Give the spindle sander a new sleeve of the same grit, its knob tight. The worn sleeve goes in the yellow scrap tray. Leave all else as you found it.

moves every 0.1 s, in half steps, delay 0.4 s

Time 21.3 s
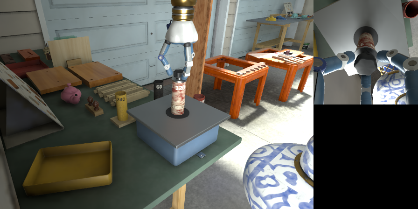C528 R518548402500600501596500474041t500472646i525514647m475515646e583466355

R500500500500498500500
R500500500500494500500i496498500m503497500
R500500500500490500500t500504500i496497500m504498500
R500498500500474500500t500500501i499499499m501500499
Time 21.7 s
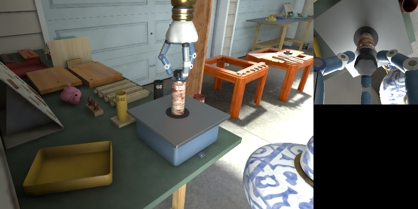C528 R518548402500600501595500468041t500472646i525514647m475515646e583466355

R500498500500454500500t500506498i492495496m509496496
R500500500500426500500t500511495i484490492m516491492e506500511
R500498500500404500500t500515493i480488490m520489490
R500496500500396500500m519490491
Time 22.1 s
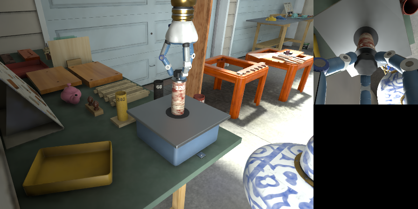C528 R517548402500600501596500472034t500475646i522513647m477513647e583466355

R500496500500394500500i483488491
R500494500500394500500i483487490m519492491
R500494500500394500500m520492491
R500494500500394500500
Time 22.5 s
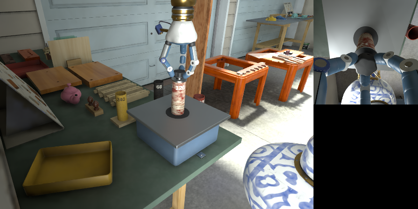C528 R517548401500600501594500533030t500477646i519512646m479510645e584466357

R500494500500392500500
R500494500500394500500
R500494500500394500500
R500496500500394500500e510502513
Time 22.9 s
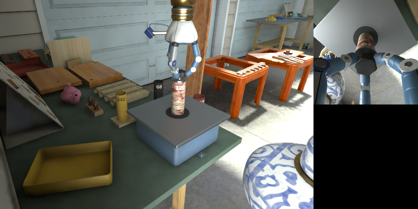C528 R517548400500600501550500586030t500477646i519512646m479511646e585466358

R500496500500392500500
R500494500498394499500
R500494500498394499500
R500496500500392500500
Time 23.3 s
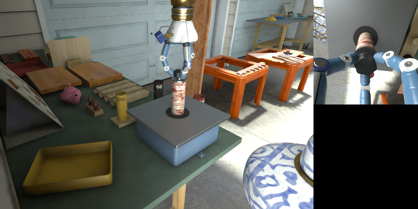C528 R518548399500600500463500593030t500477646i519512646m479511646e586466359

R500496500500394500500
R500494500500394500500
R500494500500394500500e512506518
R500496500500394500500
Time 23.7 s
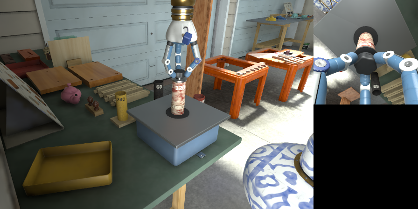C528 R519548399500600499407500537030t500477646i520511646m480511646e588467362

R500496500500394500500
R500494500500394500500
R500494500500394500500
R500496500500392500500
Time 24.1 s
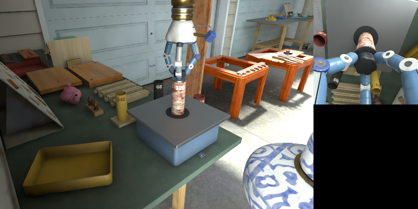C528 R520548400500600500409500458030t500477646i520511646m480511646e589468365

R500496500500392500500e514512533
R500496500500394500500
R500496500500398500500
R500496500500410500500
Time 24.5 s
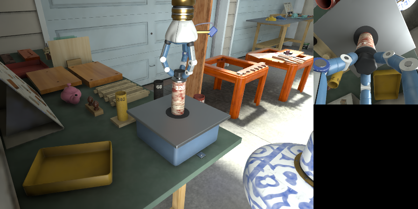C528 R519548401501600500467500405030t500477646i520511646m480511646e592469369

R500496500500430500500
R500496500500460500500
hold
hold
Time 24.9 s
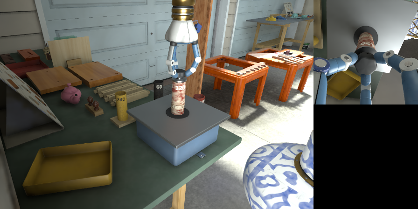C528 R518547402501600500543500410030t500477646i520511646m480511646e595472376

R500496500500502500500t500511495i486491493m513493494
R500498500500506500500t500504498i495497498m505498498
R500498500500518500500t500499500i501500500m499500500
R500498500500536500500t500499500i501501500m499500500
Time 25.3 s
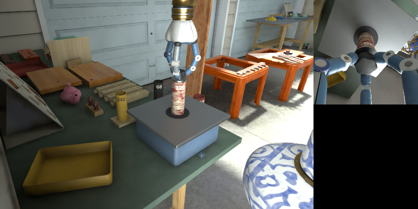C528 R518547402501600500564500423030t500477646i520511646m480511646e596474379

R500500500500566500500t500498500i501501500m498500500
R500500500500590500500t500498500i501502500m498500500
R500500500500600500500t500497500m498500500
R500500500500602500500t500499500
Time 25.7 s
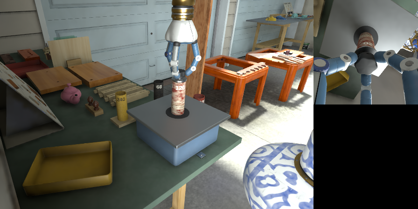C528 R518547402501600500556500417033t500476646i522512646m479513646e596473379

R500500500500602500500t500499500i501501500m498501500
R500498500500602500500t500499500
R502498501500602500500i501501500m499501500
R502500501500602500500m499501500e493496486
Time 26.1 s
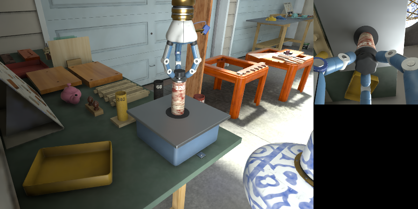C528 R519548402501600500493500400038t500473646i524513647m477513646e593470373

R500500500500602500500
R500500500500600500500i501500500
R501498498500600500500
R501498498500602500500
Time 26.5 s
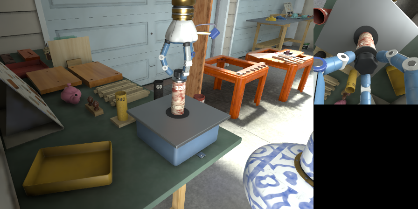C528 R520547401500600499431500427040t500472646i524514647m476514646e590468367

R500500500500604500500
R499500502500602500500
R499500502500602500500
R500500500500600500500
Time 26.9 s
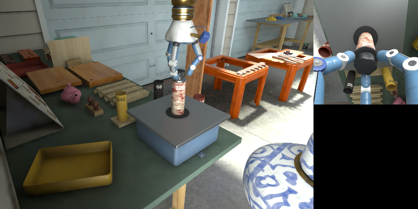C528 R519547400500600500400500496041t500472646i525514647m475514646e589467364

R500498500500602500500
R500498500500604500500
R500500500500602500500
R500500500500602500500
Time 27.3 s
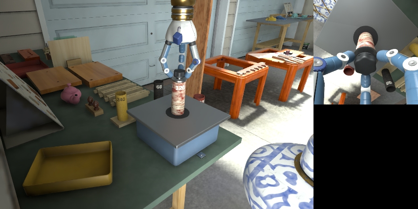C528 R518548399500600500433500574041t500472646i525514647m475514646e587467361

R500500500502602501500
R500500500502602501500e502498496
R503498499500602500500
R502498501500602500500
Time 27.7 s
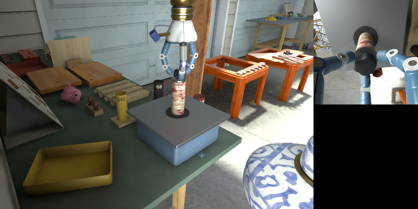C528 R517548399500600500495500600041t500472646i525514647m475514646e585466359

R500500500500602500500
R500500500500600500500
R500500500500586500500
R501498498500568500500
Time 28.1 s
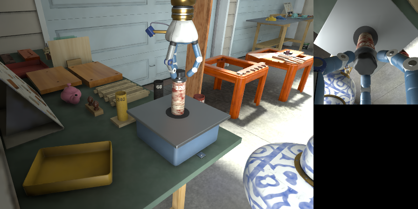C528 R517548400500600501566500575041t500472646i525514647m475514646e585466358

R500500500500540500500
R500500500
hold
hold
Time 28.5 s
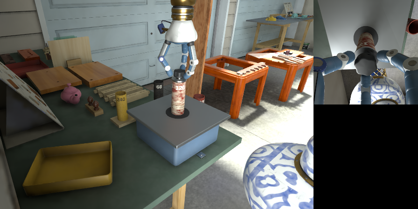C528 R517548401500600500599500513041t500472646i525514647m475514646e584466357

Rt500504500i495498500m504498500
R500500500500498500500
R500500500500496500500i495498500m504498500
R500500500500490500500t500504500i495497500m504498500
R500500500500474500500t500499500i499499499m501500500
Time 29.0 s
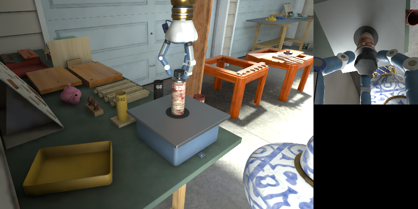C528 R517547401500600500600500495041t500472646i525514647m475514646e584466356

R500500500500452500500t500505498i492494496m508495497
R500500500500426500500t500511495i485490492m516491492
R500498500500404500500t500516493i480487489m521489489
R500496500500392500500i481487490
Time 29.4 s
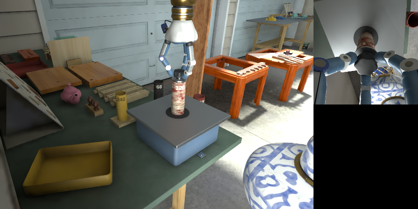C528 R517548401500600500600500502033t500476646i521513647m478512647e584466356

R500496500500390500500i482487490m520491490
R500494500499392502500
R500494500499390502500e510500511
R500494500500390500500
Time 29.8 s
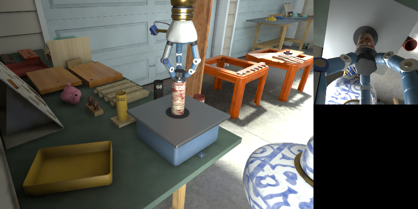C528 R517548401500600500581500558030t500477646i519512646m479511646e584466357

R500494500500390500500
R500494500500390500500
R500494500500390500500
R500496500500392500500
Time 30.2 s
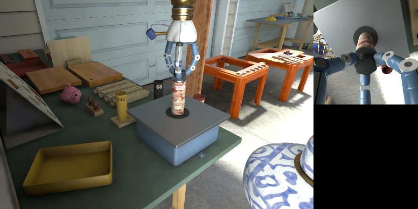C528 R517548400499600500512500599030t500477646i519512646m480511646e585466359

R500496500500390500500
R500494500500390500500
R500494500500390500500e511504516
R500496500500392500500
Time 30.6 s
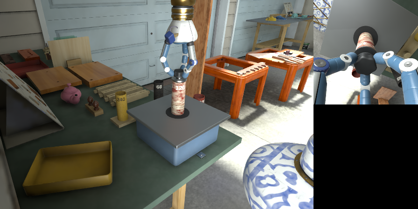C528 R518547399500600500443500582030t500477646i519512646m480511646e587466361

R500496500500390500500
R500494500500390500500
R500496500500392500500
R502496501500392500500i482487490m519492490
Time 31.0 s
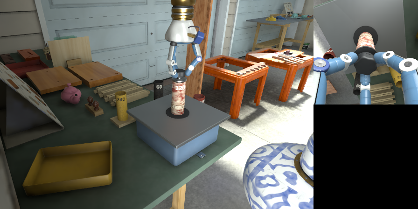C528 R519547400500600500400500503030t500477646i520512646m480511646e588467363

R502494501500390500500e515510526
R500494500500390500500
R500496500500392500500
R500496500500390500500
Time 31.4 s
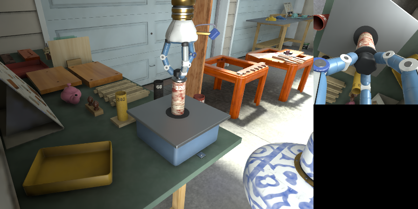C528 R520547401500600500430500429030t500477646i520512646m480511646e590468366

R500494500500392500500
R500494500500410500500
R500496500500430500500
R502496501500460500500
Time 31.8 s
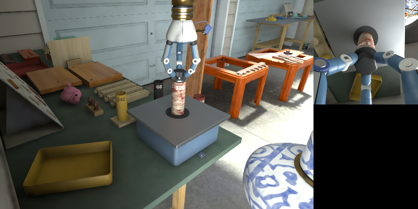C528 R519547402501600500506500400030t500477646i520511646m481512646e593470372

hold
hold
Rt500511496i486490493m514492493
R500496500500506500500t500504499i495496498m505497498
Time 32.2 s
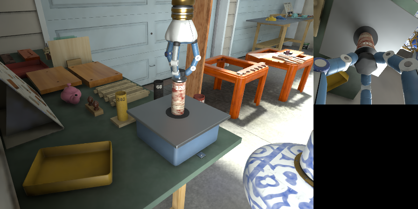C528 R518547402501600500562500422030t500477646i520512647m481512646e595473378

R500498500500520500500t500499500i501500500m499500500
R500498500500536500500t500499500i501501500m499501500
R500500500500564500500t500498500i501501500m498501500
R500500500500590500500t500498500i501502500
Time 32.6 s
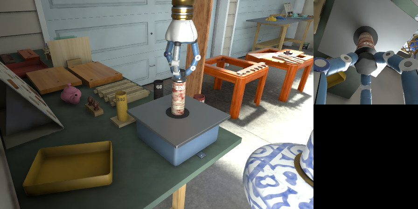C528 R518547402501600500564500423030t500477646i520512647m480512646e596473378

R500500500500602500500t500498499i501502499m498500499
R500500500500604500500i502502500m498500500
R500500500500602500500t500499500i502501500m498501500
R500500500500602500500t500499501e493492482
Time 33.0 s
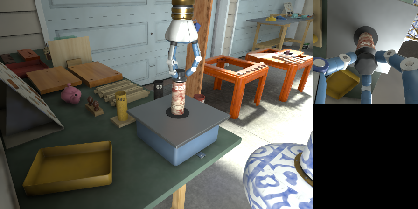C528 R519547402501600500531500405036t500474646i523512647m478514647e594472375

R500498500500602500500t500499501m498501500
R500498500500602500500t500499501
R500500500500602500500
R500500500500602500500
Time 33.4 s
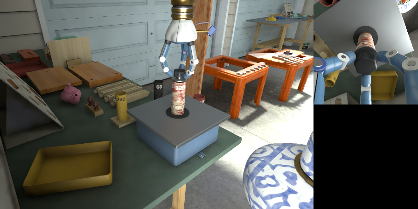C528 R519547401501600499455500411039t500473646i524514647m476514646e591469369

R502500501500602500500
R500500500500602500500
R500500500500602500500
R500498500500602500500
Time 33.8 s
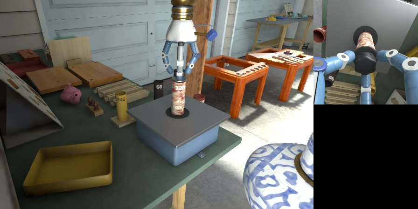C528 R519547400500600499405500468041t500471647i525514647m475515646e589467365

R500498500500602500500
R500498500500602500500
R500500500500602500500
R500500500500602500500
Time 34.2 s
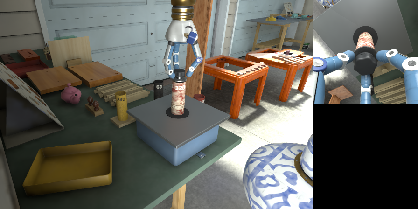C528 R519547399499600499410500544042t500471647i525514647m475515646e587467362

R502500501500602500500e499500497
R502500501500602500500
R502500501500602500500
R499500497500602500500
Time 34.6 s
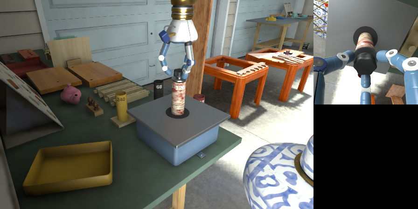C528 R518547399499600500457500590042t500471647i525514647m475515646e586466359

R499498497500604500500
R500498500500602500500
R502500501500602500500
R500500500500600500500
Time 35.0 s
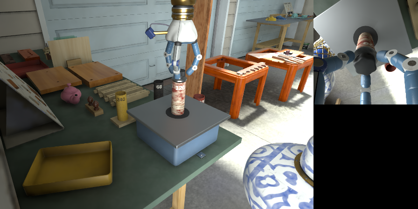C528 R517547400499600500533500594042t500471647i525514647m475515646e585466358

R500500500500586500500
R500500500501568498500
R502498501501540498500
R500498500
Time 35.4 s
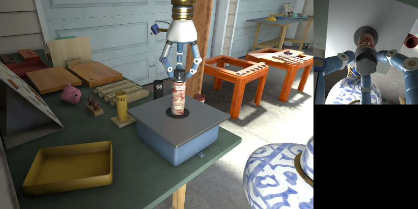C528 R517547401500600500594500535042t500471647i525514647m475515646e584466357

hold
hold
Rt500506500i495497500m504498501
hold
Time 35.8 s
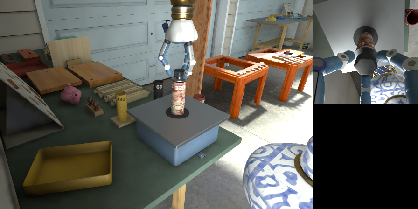C528 R517547401501600501600499493042t500471647i525514647m475515646e583466356

Rt500506500i495497500m504498500
Rt500501500i499500500m505497500
R500500500500492500500t500503499i497498499m502498499
R500500500500476500500t500509497i489494496m510494496
R500500500500448500500t500515494i482489491m516491492
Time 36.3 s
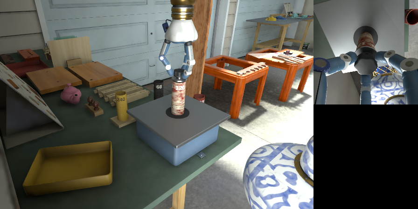C528 R517547401501600501600499494035t500475647i522513647m477513647e583466356

R500498500500416500500t500513494i485490492
R500496500499398502500t500513494i485489492m517492492
R500496500499390502500t500514494i483488491m519491491
R502496501500390500500t500516493i482486489m521490489e510500511
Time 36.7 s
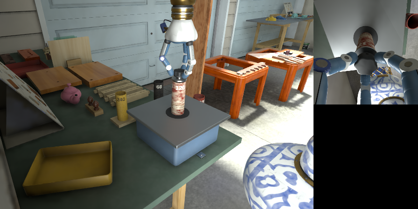C528 R517547401501600501600499507032t500477647i520513647m478512647e583466356

R500496500500390500500i481486489m522490489
R500496500500390500500
R500496500500390500500t500517492
R502496501500392500500
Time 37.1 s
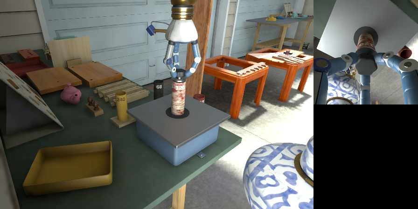C528 R517547400499600500574500567031t500477647i519513647m478511647e584466357

R501496503500390500500
R499496502500390500500
R499496502500390500500
R500496500500390500500
